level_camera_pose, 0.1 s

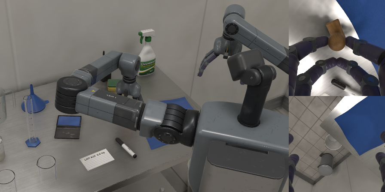R 391 988 1462, 0 100 0, -97 0 23, 151, tips 22 -87 176, 22 87 176, -22 87 176, -22 -87 176. L 10 1265 1521, 0 100 0, 97 0 -23, 26, tips 22 22 176, 22 -23 176, -22 -7 174, -22 7 174. Camera 1332, 4 61 79, 100 -7 0
R598747615500600500403500523151t500500500i500500500m500500500r500500500 L503816630500600500597500477026t500500500i500500500m500500500r500500500

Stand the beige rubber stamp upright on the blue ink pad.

L503815630500600500597500477011t500489496i500516494m500513494r500488494
